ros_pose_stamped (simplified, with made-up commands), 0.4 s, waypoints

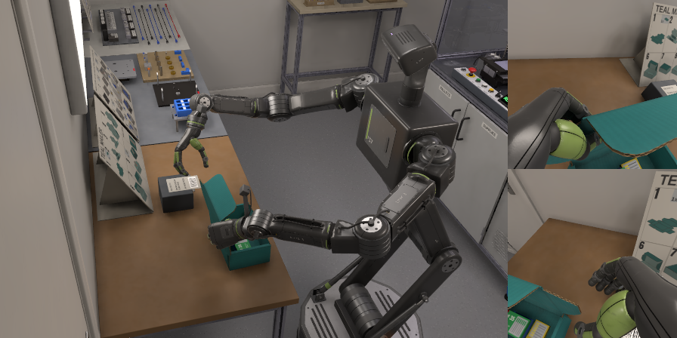R 649 -197 202, -26 60 -76, 97 12 -23, 56, tips 15 11 125, 21 82 125, 4 82 125, -12 83 122, -28 85 109. L 625 60 153, -14 -71 -69, -99 5 16, 0, tips 15 -40 124, 20 -53 125, 3 -52 125, -13 -52 121, -27 -51 108. Base. Camera 908 1225 1278, -25 -76 -60, -96 28 4
right_pose: {position: {x: 0.6490, y: -0.1970, z: 0.2015}, orientation: {x: -0.650, y: -0.675, z: -0.136, w: 0.321}}
right_gripper: {position: 0.0558}
right_thumb: {thumb_x: 0.0149, thumb_y: 0.0115, thumb_z: 0.1245}
right_index: {index_x: 0.0210, index_y: 0.0822, index_z: 0.1254}
right_middle: {middle_x: 0.0040, middle_y: 0.0823, middle_z: 0.1251}
right_ring: {ring_x: -0.0120, ring_y: 0.0832, ring_z: 0.1215}
right_little: {little_x: -0.0275, little_y: 0.0848, little_z: 0.1090}
left_pose: {position: {x: 0.6253, y: 0.0603, z: 0.1532}, orientation: {x: 0.657, y: -0.644, z: 0.212, w: 0.329}}
left_gripper: {position: 0.0000}
left_thumb: {thumb_x: 0.0145, thumb_y: -0.0403, thumb_z: 0.1238}
left_index: {index_x: 0.0197, index_y: -0.0527, index_z: 0.1250}
left_middle: {middle_x: 0.0032, middle_y: -0.0525, middle_z: 0.1251}
left_ring: {ring_x: -0.0125, ring_y: -0.0516, ring_z: 0.1212}
left_little: {little_x: -0.0271, little_y: -0.0505, little_z: 0.1081}
base: {forward: 0.0000, left: 0.0000, turn_left: 0.000}

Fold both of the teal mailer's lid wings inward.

right_pose: {position: {x: 0.6493, y: -0.1966, z: 0.2007}, orientation: {x: -0.650, y: -0.677, z: -0.136, w: 0.318}}
right_gripper: {position: 0.0563}
right_thumb: {thumb_x: 0.0150, thumb_y: 0.0111, thumb_z: 0.1246}
right_middle: {middle_x: 0.0040, middle_y: 0.0818, middle_z: 0.1253}
right_ring: {ring_x: -0.0121, ring_y: 0.0834, ring_z: 0.1215}
right_little: {little_x: -0.0276, little_y: 0.0848, little_z: 0.1090}
left_pose: {position: {x: 0.6250, y: 0.0598, z: 0.1534}, orientation: {x: 0.659, y: -0.645, z: 0.211, w: 0.324}}
left_gripper: {position: 0.0198}
left_thumb: {thumb_x: 0.0154, thumb_y: -0.0239, thumb_z: 0.1242}
left_index: {index_x: 0.0213, index_y: -0.0691, index_z: 0.1252}
left_middle: {middle_x: 0.0027, middle_y: -0.0669, middle_z: 0.1252}
left_ring: {ring_x: -0.0126, ring_y: -0.0639, ring_z: 0.1213}
left_little: {little_x: -0.0280, little_y: -0.0645, little_z: 0.1091}
base: {forward: -0.0004, left: -0.0002, turn_left: 0.000}
